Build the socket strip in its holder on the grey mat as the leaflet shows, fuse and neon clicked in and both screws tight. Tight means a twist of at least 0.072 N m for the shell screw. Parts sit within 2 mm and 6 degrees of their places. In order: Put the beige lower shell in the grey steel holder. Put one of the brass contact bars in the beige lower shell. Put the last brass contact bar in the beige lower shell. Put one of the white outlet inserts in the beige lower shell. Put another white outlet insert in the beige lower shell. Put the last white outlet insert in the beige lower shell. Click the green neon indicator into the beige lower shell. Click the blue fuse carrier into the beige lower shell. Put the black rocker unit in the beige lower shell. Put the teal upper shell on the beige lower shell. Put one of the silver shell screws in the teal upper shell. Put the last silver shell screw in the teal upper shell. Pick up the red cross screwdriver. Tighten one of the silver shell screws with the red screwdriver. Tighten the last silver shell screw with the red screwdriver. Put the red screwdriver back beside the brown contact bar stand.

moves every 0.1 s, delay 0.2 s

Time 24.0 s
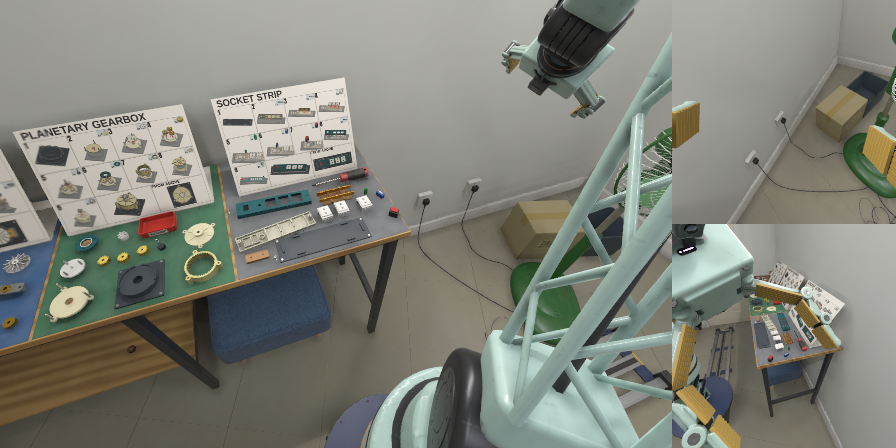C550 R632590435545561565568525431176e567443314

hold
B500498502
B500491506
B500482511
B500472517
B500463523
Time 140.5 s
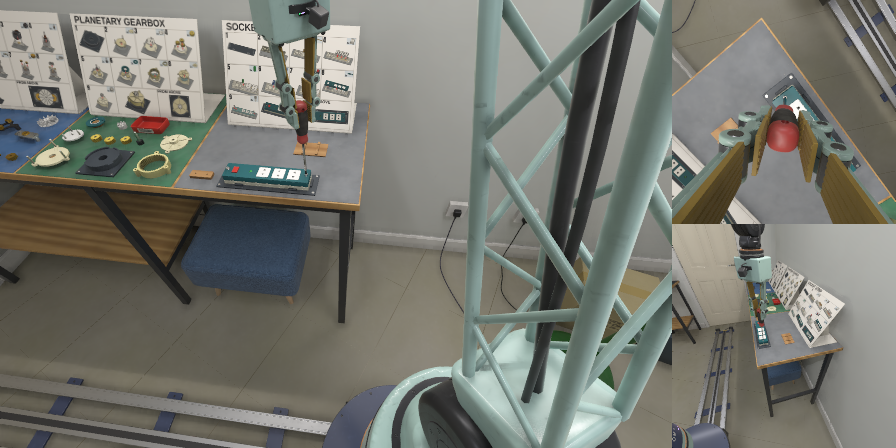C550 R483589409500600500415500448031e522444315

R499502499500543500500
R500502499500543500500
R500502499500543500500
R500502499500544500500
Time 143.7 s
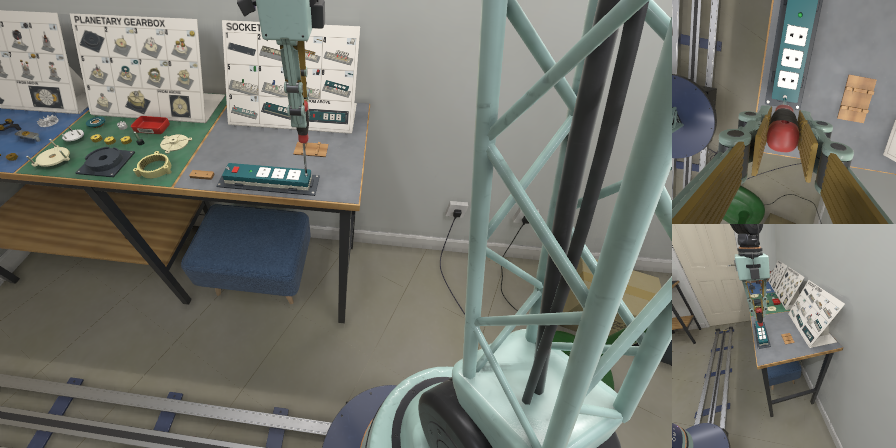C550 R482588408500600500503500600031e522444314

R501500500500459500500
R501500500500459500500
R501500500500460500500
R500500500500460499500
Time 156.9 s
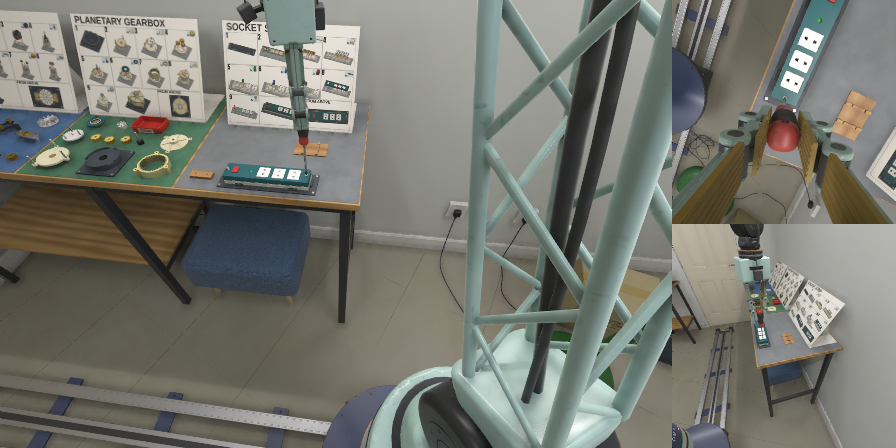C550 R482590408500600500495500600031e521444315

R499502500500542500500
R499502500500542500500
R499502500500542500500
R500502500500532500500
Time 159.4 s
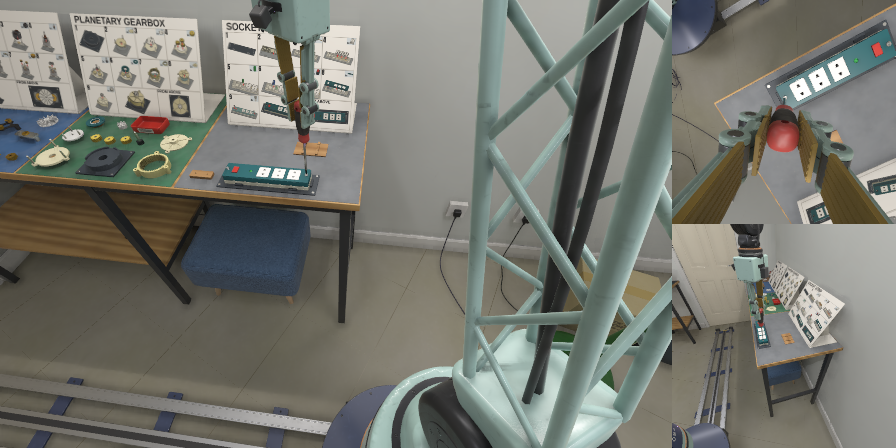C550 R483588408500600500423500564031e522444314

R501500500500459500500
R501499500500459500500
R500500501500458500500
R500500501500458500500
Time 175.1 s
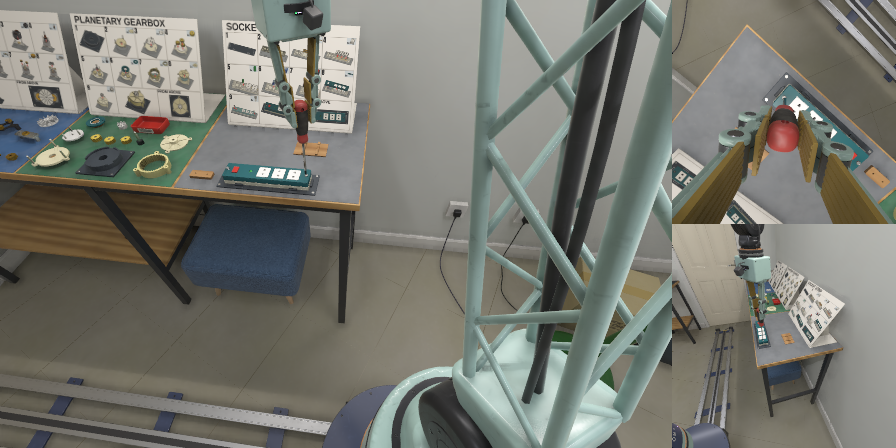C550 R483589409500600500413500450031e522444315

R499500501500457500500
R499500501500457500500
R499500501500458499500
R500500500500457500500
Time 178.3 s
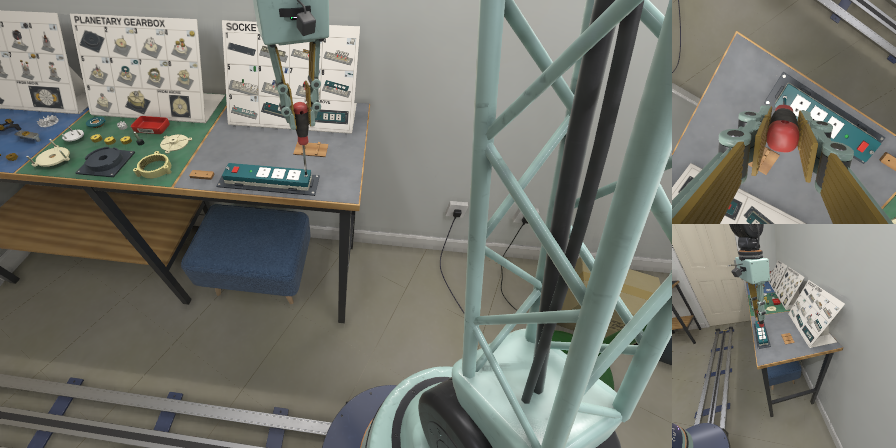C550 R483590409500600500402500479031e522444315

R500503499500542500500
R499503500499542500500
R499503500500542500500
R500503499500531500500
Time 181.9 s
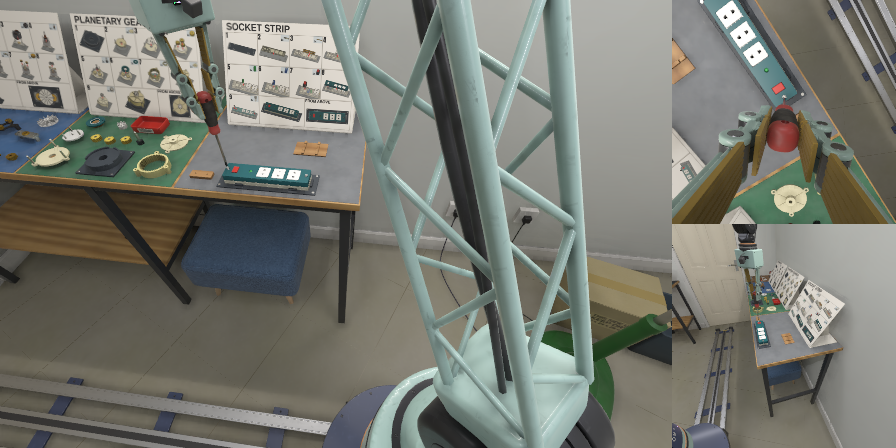C550 R429587417500600500423500436031e493458329

R500505500500500500500
R500504500500507500500
R501503499500514500500
R500503500500518500500
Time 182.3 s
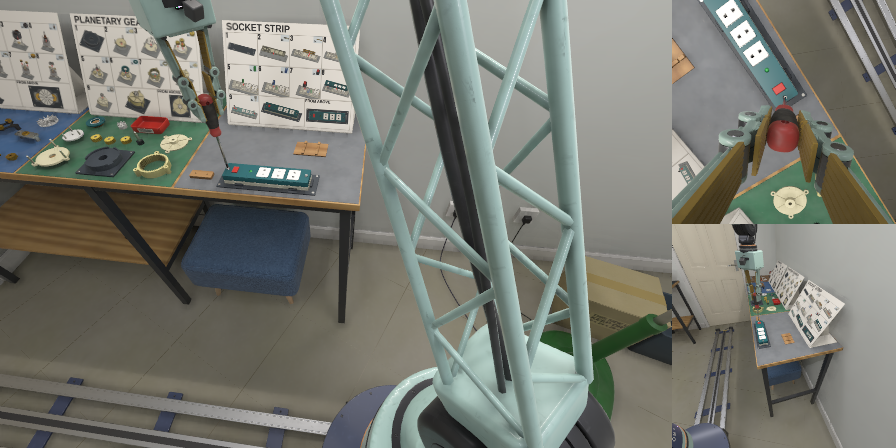C550 R429589417500600500423500436031e493458329

R500502499500519500500
R500502500500513500500
hold
R500502500500501500500
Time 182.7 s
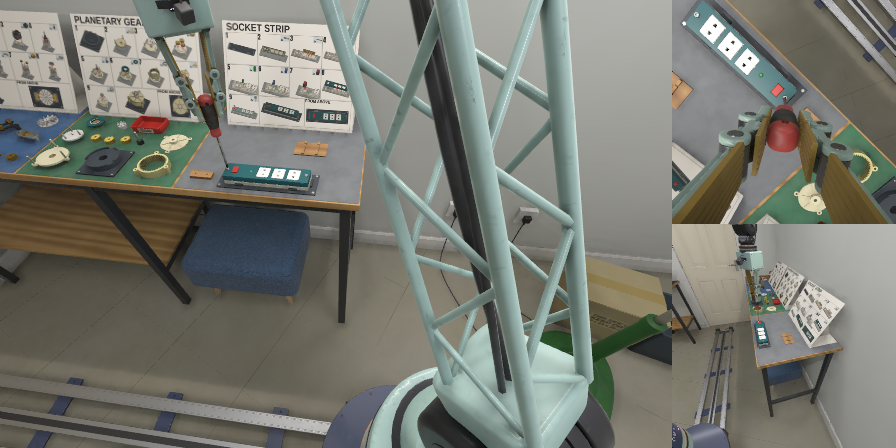C550 R429589417500600500410500457031e493458329

hold
hold
R501502500500508500500
R501502500500517500500
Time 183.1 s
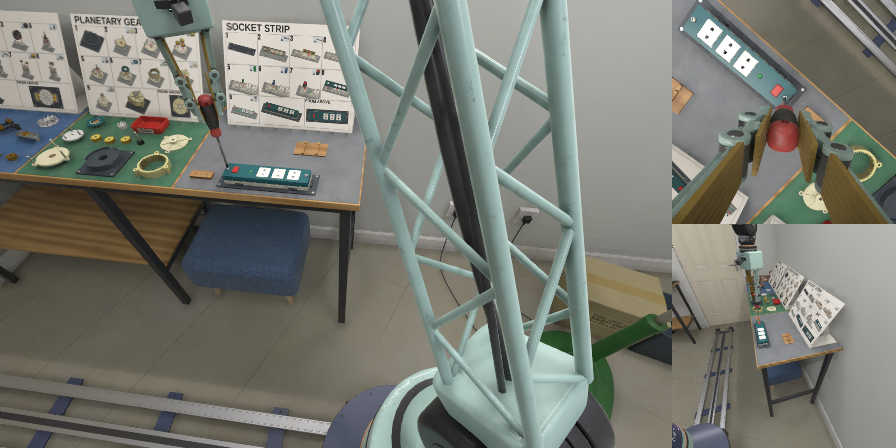C550 R429589417500600500409500459031e493458329

R500502499500528500500
R500502499500536500500
R500502499500541500500
R500502499500542500500
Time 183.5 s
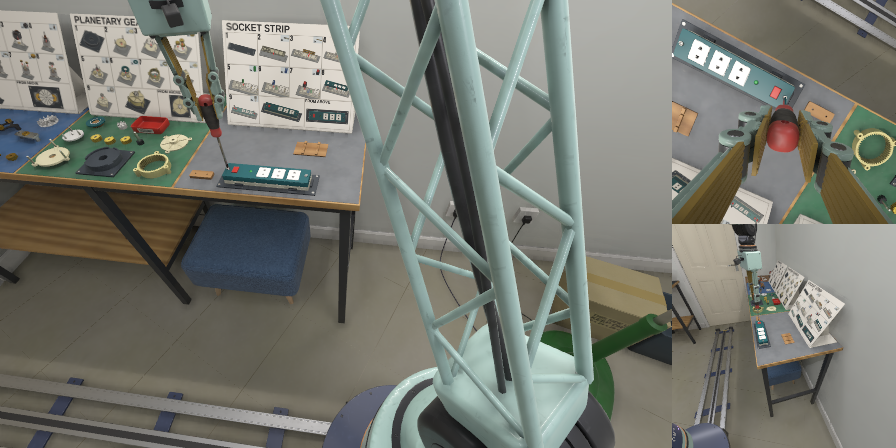C550 R429589416500600500401500487031e493458329

R500502499500542500500
R499502499500542500500
R500502500500541500500
R499502500500541500500
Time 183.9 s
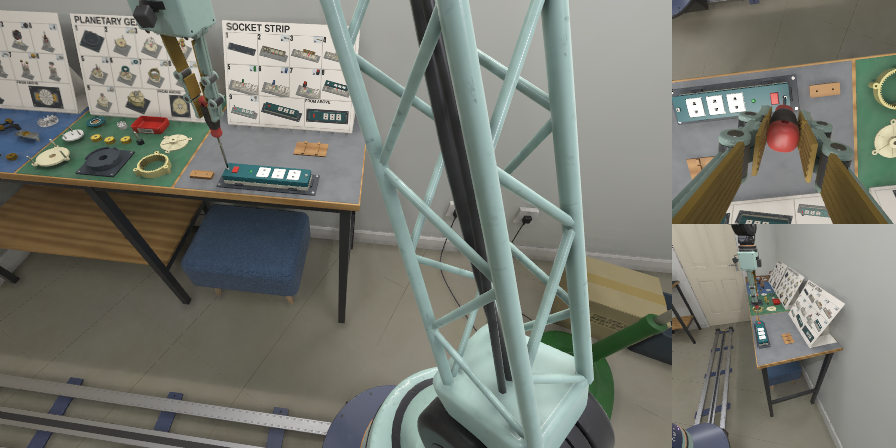C550 R429589416500600500411500546031e493458329

R500502500500542500500
R499502499500542500500
R500502499500542500500
R499502499500542500500
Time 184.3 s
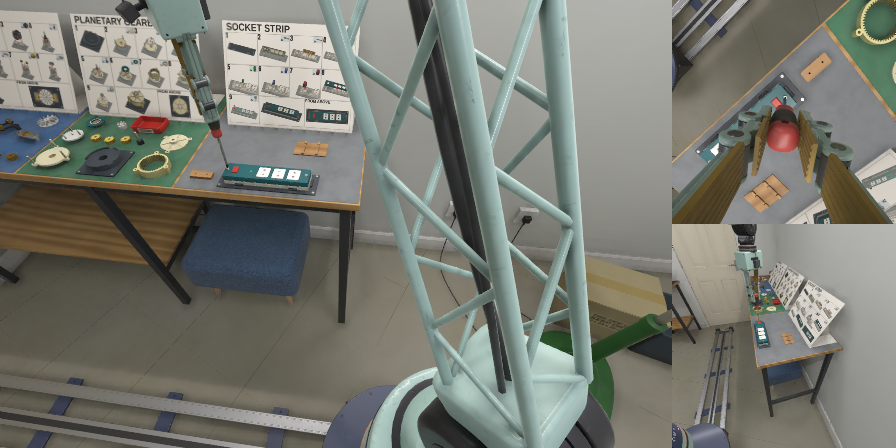C550 R428589416501600500453500588031e493458329

R500502500500542501500
R499502500500541500500
R499502500500541500500
R499502500500542500500
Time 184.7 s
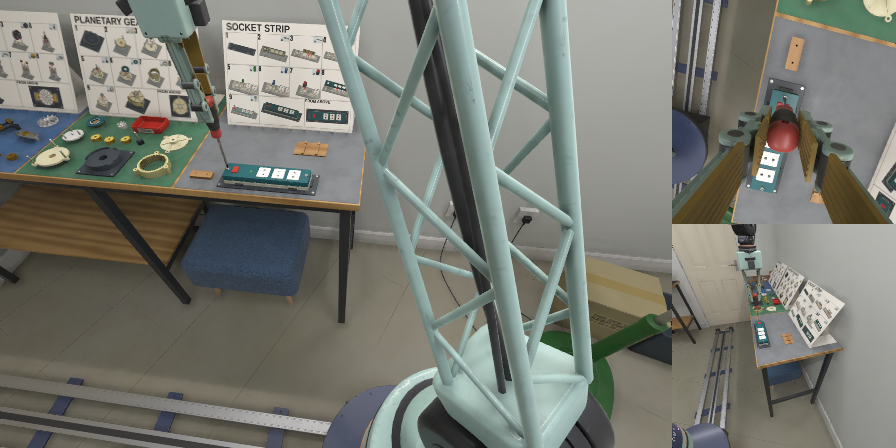C550 R428589416500600500512500599031e493458329

R500502500500537501500
R500502500500522501500
hold
hold
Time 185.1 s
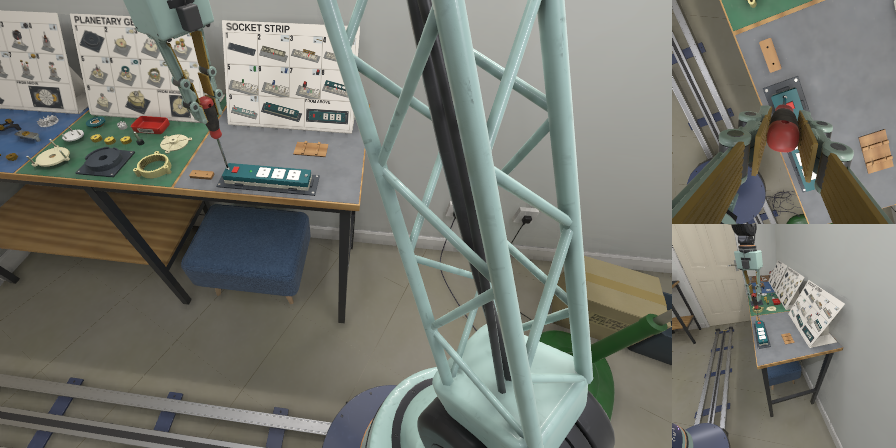C550 R428589416500600500562500579031e492458329

R500502500
R500501500
R500498500500498500500
R500495500500491500500
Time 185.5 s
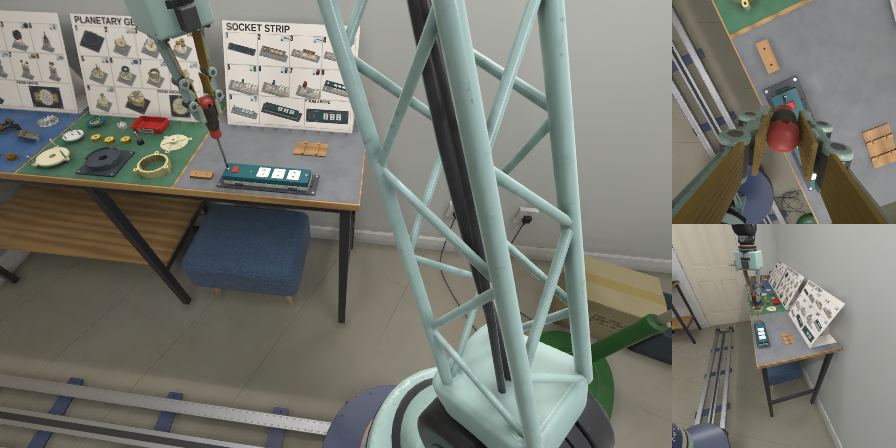C550 R428589416500600500564500577031e492458329

R500495499500476500500
R501497499500464500500
R501500500500459500500
R501500500500458500500
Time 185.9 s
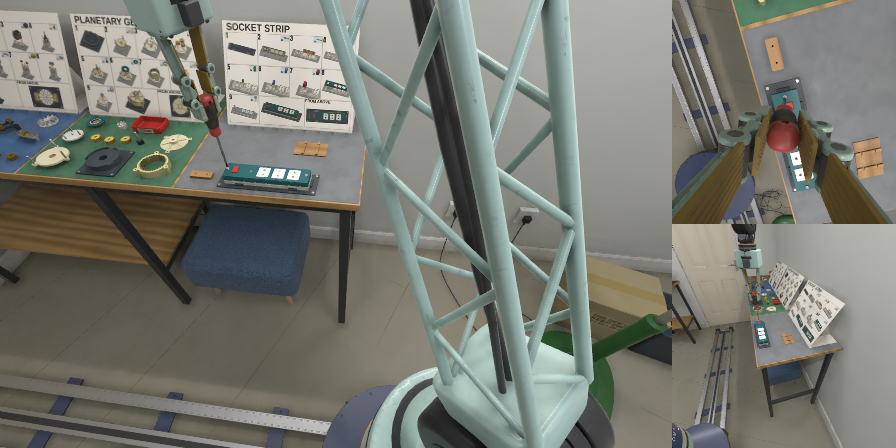C550 R428588416500600500544500590031e493458329

R500500500500457500500
R500500500500457500500
R501500500500458500500
R501500500499458500500
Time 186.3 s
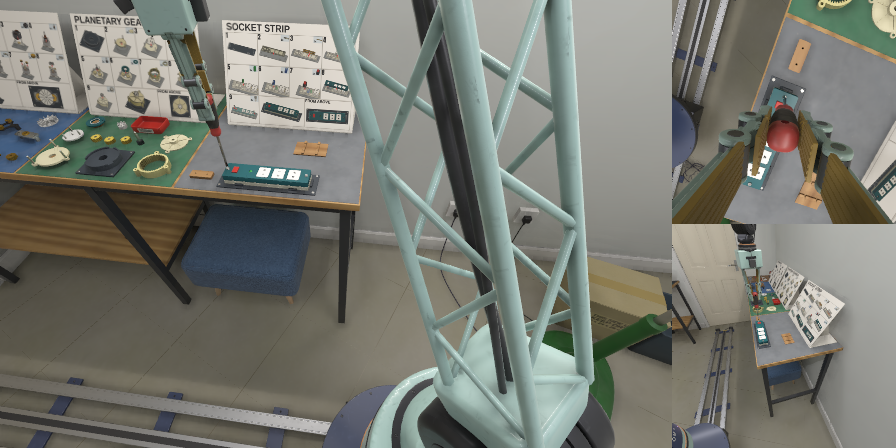C550 R428588416500600500483500599031e493457328

R501499500500459500500
R500500501500459500500
R501500500500459500500
R501500501500459499500
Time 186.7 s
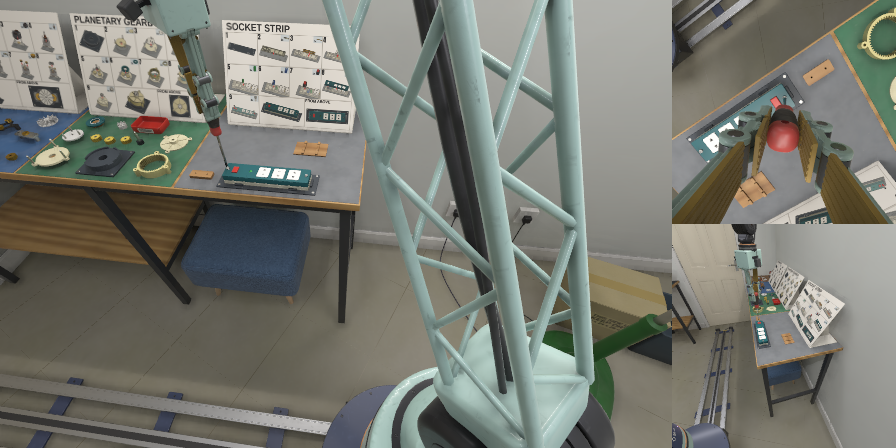C550 R429588416500600500430500571031e494457329

R501500500500459499500
R500500501500458500500
R500500501500457500500
R500499501500457500500
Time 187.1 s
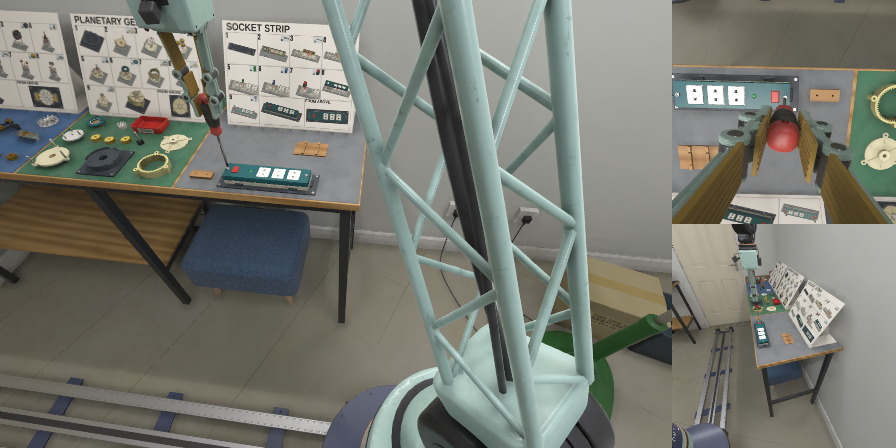C550 R429588416500600500402500518031e493457329

R500499500500458500500
R500500500500458500500
R500500501500458500500
R499500501500457500500
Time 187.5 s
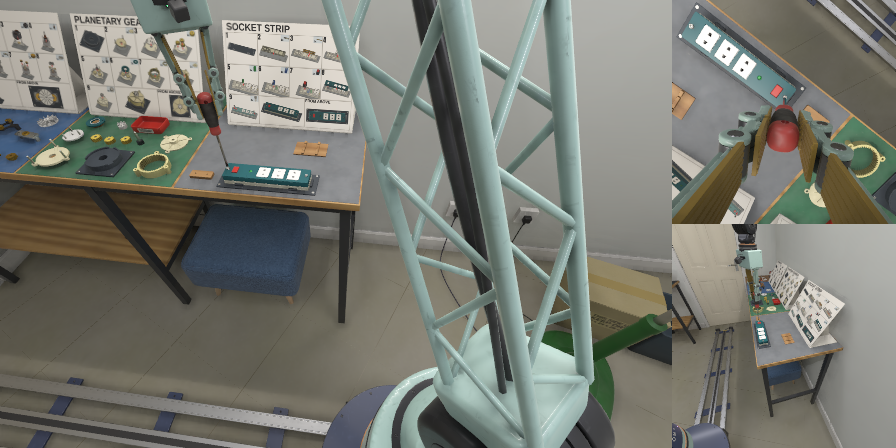C550 R429588416500600500410500457031e493458329

R499500501500457500500
R499500500500457500500
R500499500500457500500
R500499500500458500500
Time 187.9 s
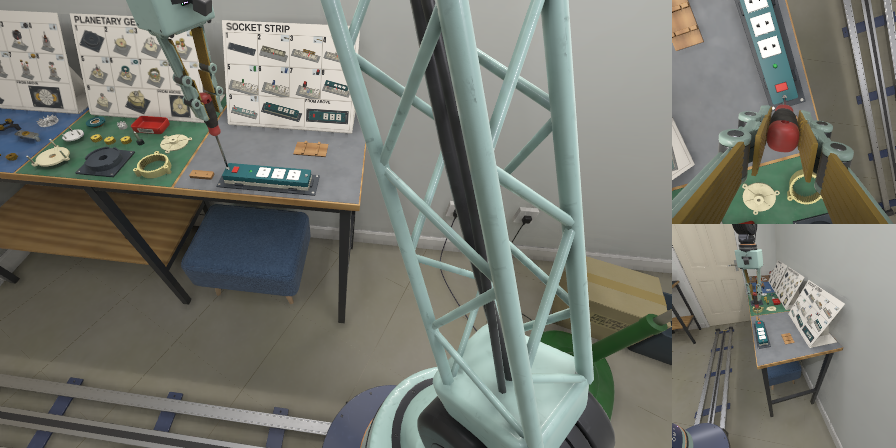C550 R429588417500600500452500412031e493458329

R499499501500458500500
R499500501500457500500
R499500500500457500500
R499500499500457500500
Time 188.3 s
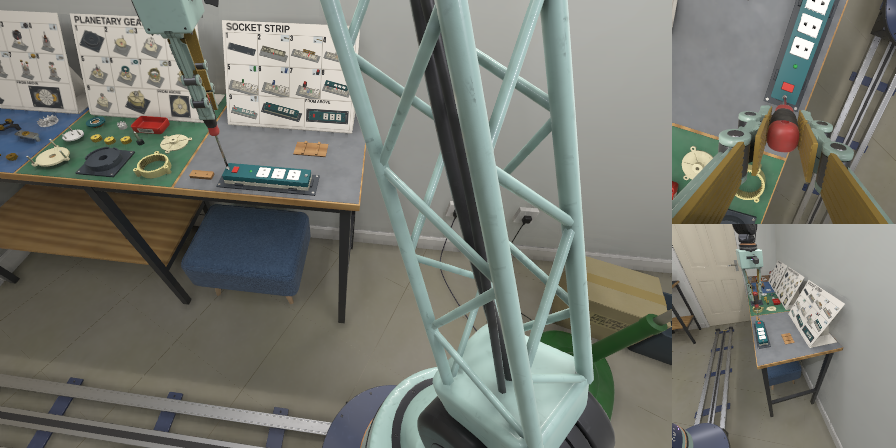C550 R428588417500600500513500401031e493458329

R499500499500458500500
R500500500500460500500
R500499500500475500500
R500499500500491500500
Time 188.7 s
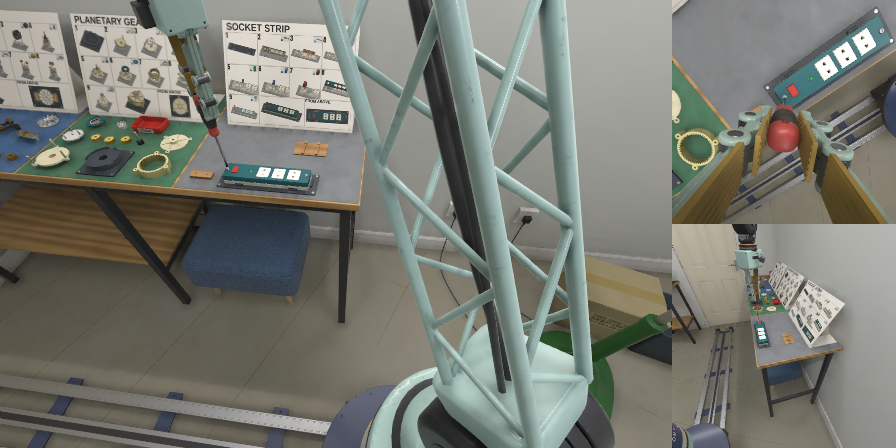C550 R428588417500600500569500427031e493458329

hold
hold
R500504500
R500507500
R500506500500507501500
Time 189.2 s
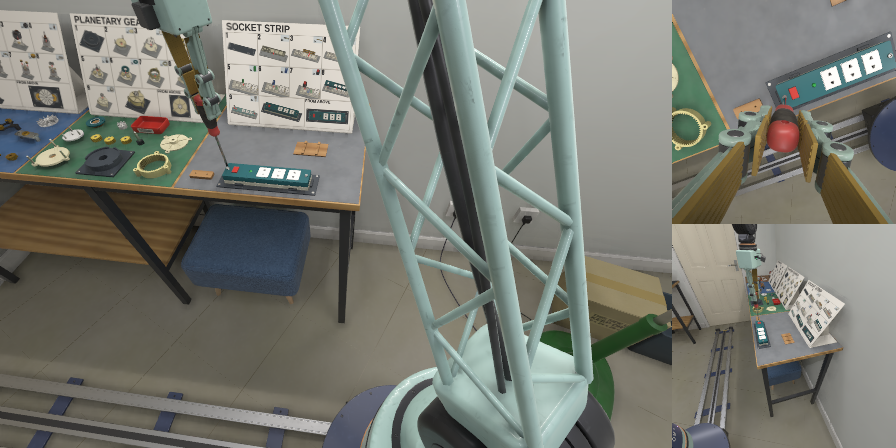C550 R428588417500600500579500438031e493458329

R501502500500516501500
R501502500500528500500
R500502500500537500500
R500502500500542500500
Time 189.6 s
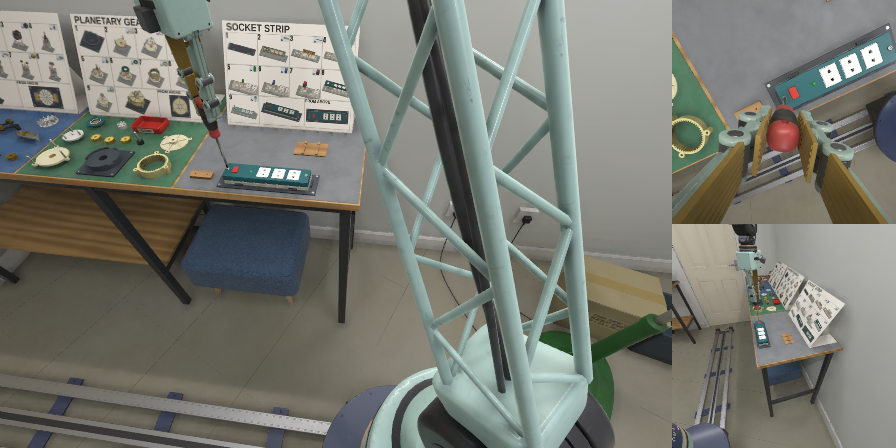C550 R428589417500600500572500430031e493458330

R501502500500542500500
R501502500500542500500
R501502500500542500500
R501502500500543500500
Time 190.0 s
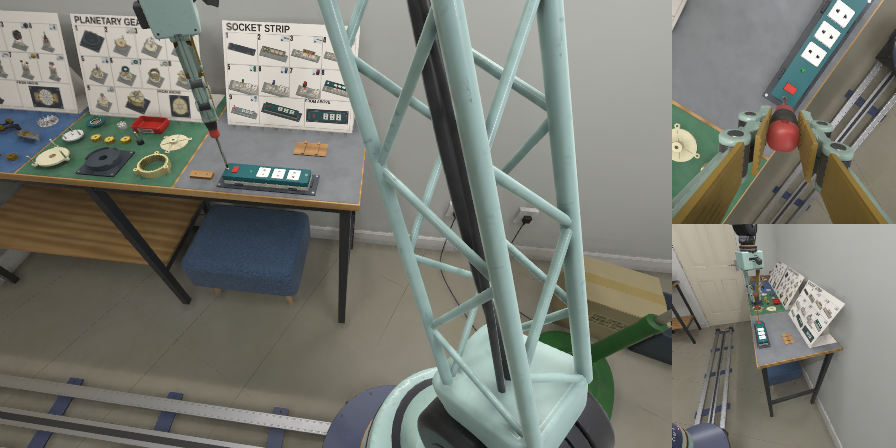C550 R428589417500600500523500403031e493458330

R501502500500543500500
R501502499500542500500
R501502499500542500500
R500502500500543500500
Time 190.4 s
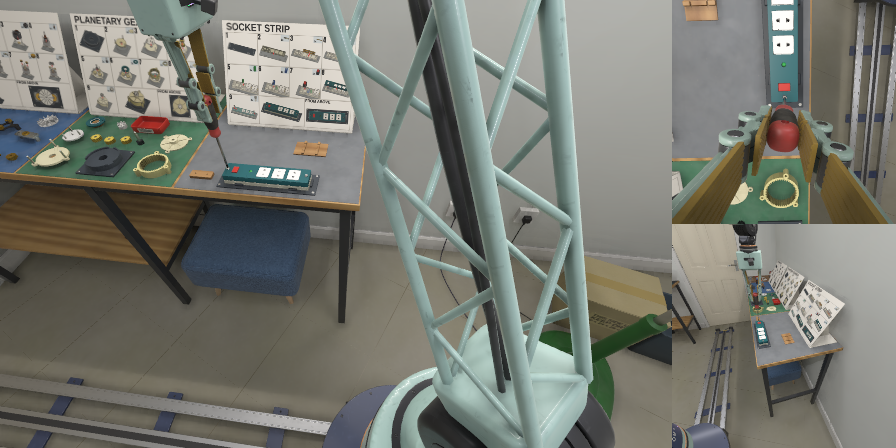C550 R429589417500600500463500407031e493458330

R500502499500542500500
R500502500500542500500
R501502499500542500500
R501502499500543500500
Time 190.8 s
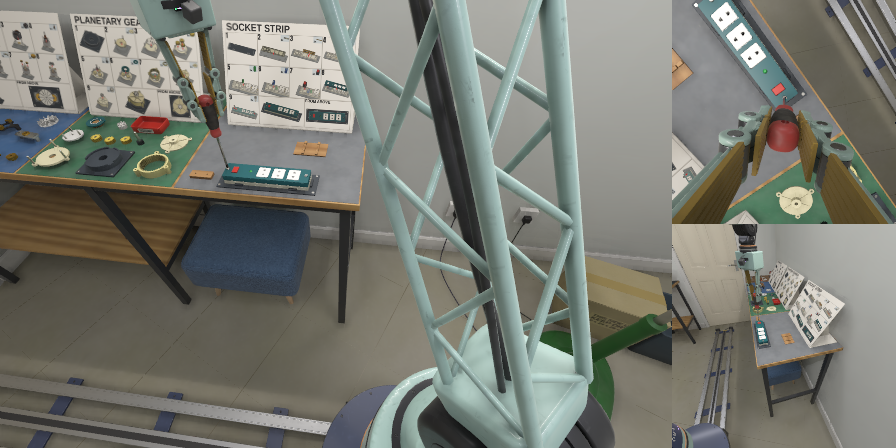C550 R429589417500600500416500446031e493458330

R500502499500543500500
R500502499500542500500
R500502500500542500500
R500502499500542500500
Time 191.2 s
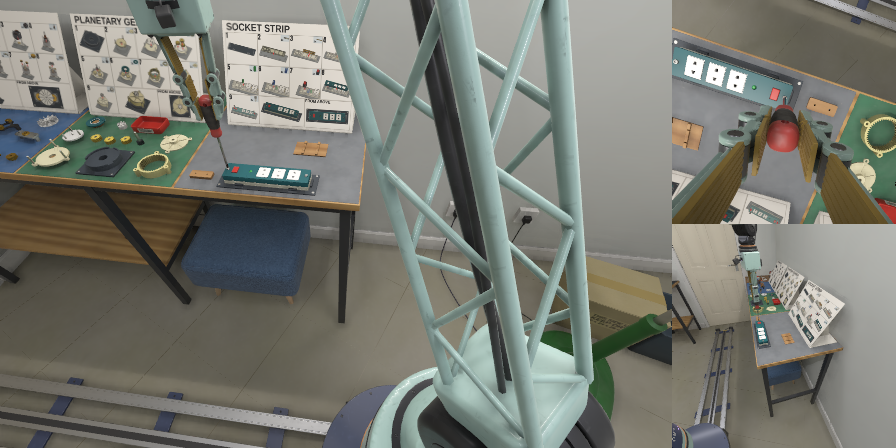C550 R429589416500600500400500504031e493458329

R500502499500543500500
R500502499500542500500
R500502500500542500500
R500502500500542500500
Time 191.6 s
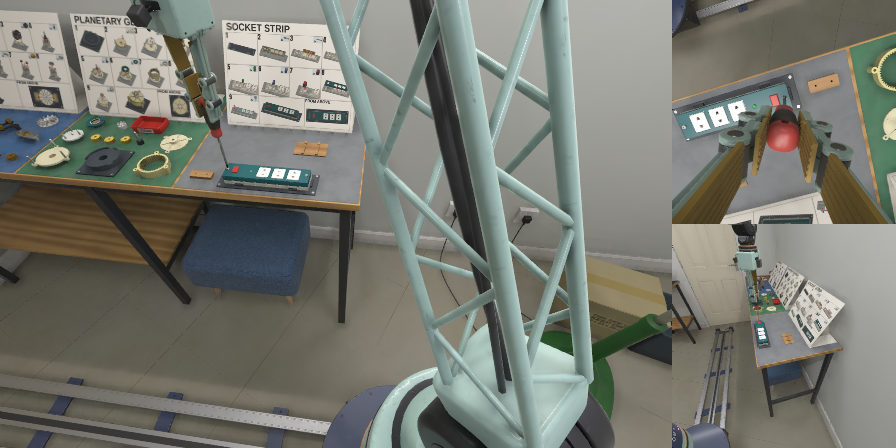C550 R429589416500600500421500561031e493458329

R500502500500543500500
R500502499500542500500
R499502500500542500500
R499502500500542500500
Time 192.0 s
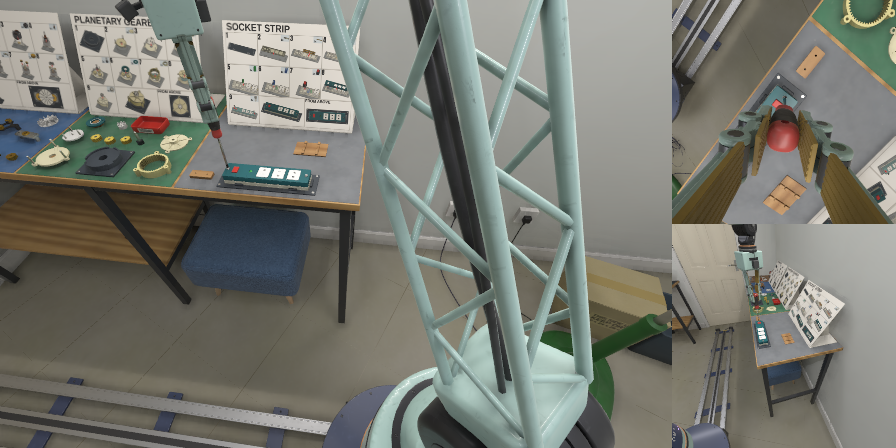C550 R428589416500600500470500595031e493458329

R500502500500543500500
R500502500500543500500
R500502500500540500500
R500502500500525500500
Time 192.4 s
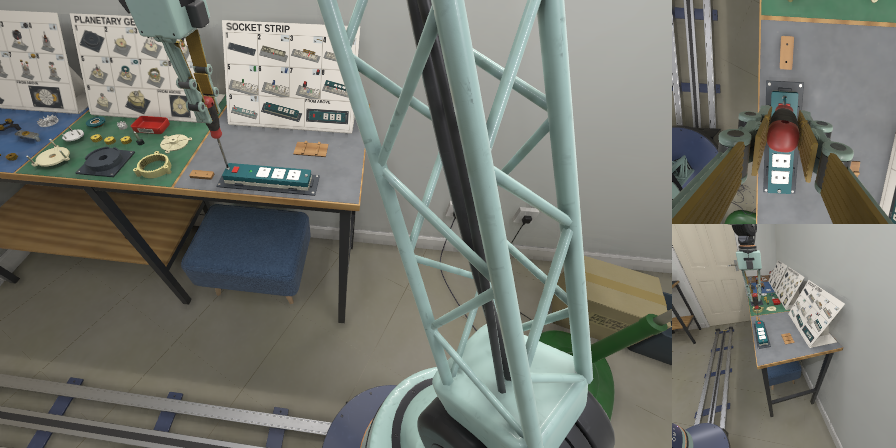C550 R428589416500600500523500597031e493458329

hold
hold
hold
R500498500500498500500
